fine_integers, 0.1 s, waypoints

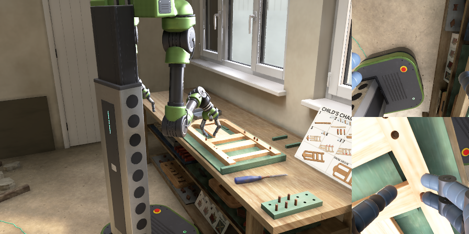R 357 -130 86, 0 1 -100, -80 60 1, 27, tips 0 -24 146, 12 20 147, -12 20 147. L 276 401 115, 0 0 -100, 94 -35 -1, 111, tips 0 65 146, 12 -63 147, -12 -63 147. Base. Camera -853 -1361 774, 59 74 -32, 78 -63 -3
35656,-13033,8590,-14021,28072,162,2656,0,-2358,14622,1152,1999,14665,-1151,2017,14659,27576,40068,11458,-25795,-17829,23,11096,0,6491,14565,1151,-6311,14672,-1151,-6320,14675,0,0,0

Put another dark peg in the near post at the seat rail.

36407,-23841,8859,-10238,29508,229,2493,0,-2161,14555,1151,1954,14670,-1152,2010,14654,27595,40046,11433,-25787,-17825,23,11098,0,6485,14570,1151,-6331,14699,-1152,-6286,14650,4,8,-2
